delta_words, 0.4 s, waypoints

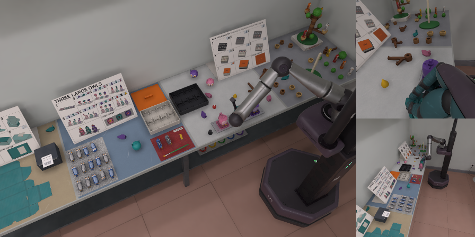R 294 1437 1103, -26 71 66, 93 0 37, 0, tips 15 34 124, 17 53 126, 6 43 73, -10 40 65, -21 39 58. Base. Camera 1526, -4 81 58, 100 5 0

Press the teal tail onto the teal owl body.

R left 1 down 4t501512496i502491495m500500496r500500496l501500496 B500500500
